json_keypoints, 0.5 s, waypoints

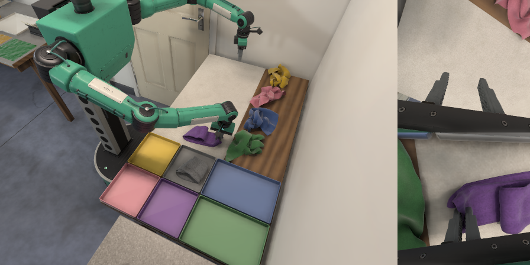R 682 9 36, -14 -3 -99, -97 -18 14, 7. L 604 504 203, -1 -1 -100, 34 -94 0, 50. Base. Camera 894 -695 1013, -26 56 -79, 91 42 0
{"right": {"points": [698.6, 12.3, 154.6, 694.9, 11.0, 33.9, 668.8, 6.2, 37.7]}, "left": {"points": [604.7, 505.0, 323.2, 616.1, 471.2, 203.4, 592.1, 537.0, 203.1]}, "base": [0.0, 0.0, 0.000]}

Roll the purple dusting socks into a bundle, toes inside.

{"right": {"points": [647.5, 4.7, 194.5, 665.6, 7.7, 75.1, 638.9, 3.0, 74.0]}, "left": {"points": [604.6, 505.6, 323.0, 616.0, 471.8, 203.1, 591.9, 537.6, 202.8]}, "base": [0.0, -0.1, 0.000]}
